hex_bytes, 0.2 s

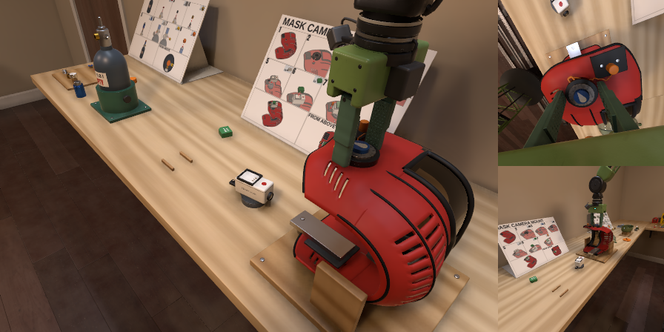R 145 244 367, 0 100 0, 80 1 60, 56. Camera 462, 0 59 81, 100 -1 0

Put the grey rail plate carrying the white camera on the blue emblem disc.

8057FF80D800800800D9A
